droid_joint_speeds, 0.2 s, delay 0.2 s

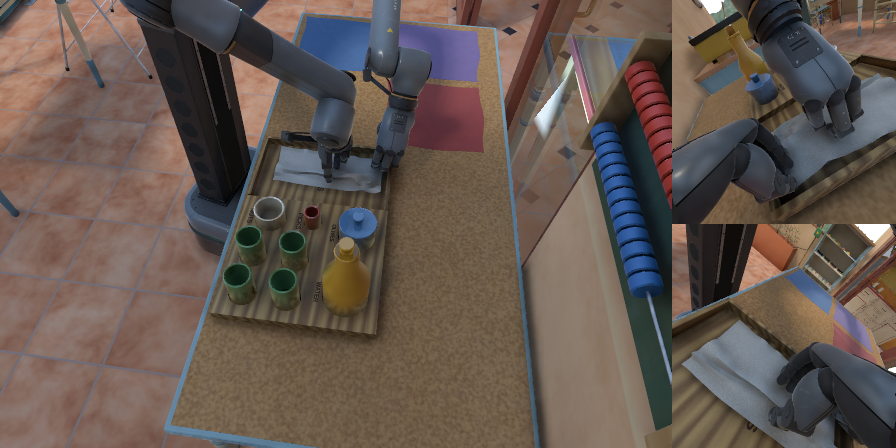R joints -66 142 44 104 152 -48 -96, 442 -277 30, 4 -14 -99, -24 96 -15, 31, tips 16 23 124, 26 71 125, 6 70 125, -13 40 67. L joints 87 13 -89 70 104 -43 -6, 534 -205 28, -17 5 -98, -25 96 9, 7, tips 17 -32 124, 24 -58 125, 6 -53 124, -13 -40 67. Torso joints 598. Base. Camera 736 -952 836, -22 54 -81, 92 39 0

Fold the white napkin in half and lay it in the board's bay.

[0.00, 0.00, 0.00, 0.00, 0.00, 0.00, 0.00, 0.67, 0.000, 0.000, 0.000, 0.000, 0.000, 0.000, 0.000, 0.000, 0.000, 0.000, 0.000, 0.000, 0.00, 0.05, -0.01, 0.08, -0.02, 0.02, 0.03, 0.89, 0.000, 0.000, 0.000, 0.000, 0.000, 0.000, 0.000, 0.000, -0.001, 0.000, 0.000, 0.000, 0.000, 0.000, 0.000, 0.00]
